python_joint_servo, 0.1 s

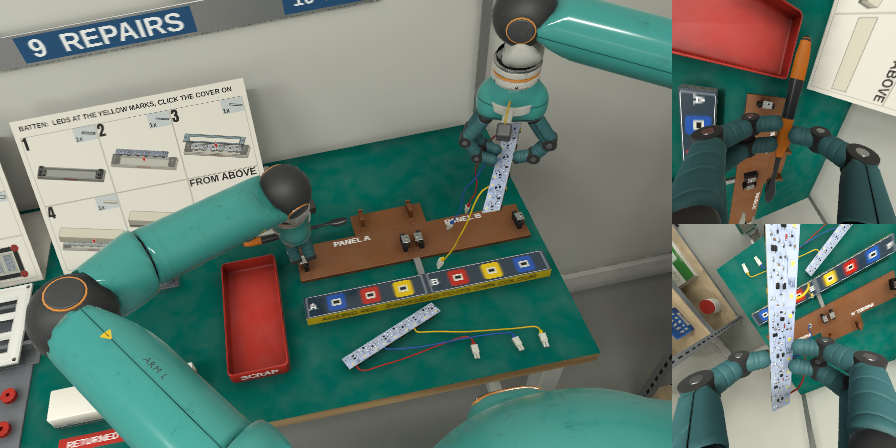R joints 116 52 -68 87 104 -102 -2, 513 -108 274, 1 0 -100, 43 90 0, 17, tips 0 -20 130, 12 15 130, -12 12 132. L joints 101 69 -82 107 -111 70 78, 583 218 122, 44 5 -90, 88 19 44, 6, tips 0 12 129, 12 -9 130, -12 -13 128. Torso joints 437. Base. Camera -82 176 910, 65 -3 -76, -17 -98 -10
right.servo_j([2.024, 0.915, -1.187, 1.520, 1.810, -1.789, -0.029])
right.gripper.move(0.017)
right.move_thumb(0.000, -0.020, 0.130)
right.move_index(0.012, 0.015, 0.130)
right.move_middle(-0.012, 0.012, 0.132)
left.servo_j([1.767, 1.202, -1.435, 1.868, -1.930, 1.222, 1.368])
left.gripper.move(0.006)
left.move_thumb(0.000, 0.012, 0.129)
left.move_index(0.012, -0.009, 0.130)
left.move_middle(-0.012, -0.013, 0.128)
torso.move(0.437)
base.move(0.000, 0.000, 0.000)

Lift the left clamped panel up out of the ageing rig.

right.servo_j([2.004, 0.956, -1.161, 1.579, 1.822, -1.802, -0.141])
right.gripper.move(0.002)
right.move_thumb(0.000, -0.015, 0.128)
right.move_index(0.012, 0.010, 0.127)
right.move_middle(-0.012, 0.005, 0.128)
left.servo_j([1.779, 1.119, -1.432, 1.798, -1.919, 1.246, 1.365])
left.gripper.move(0.000)
left.move_thumb(0.000, 0.000, 0.122)
left.move_index(0.012, 0.004, 0.123)
left.move_middle(-0.012, -0.006, 0.124)
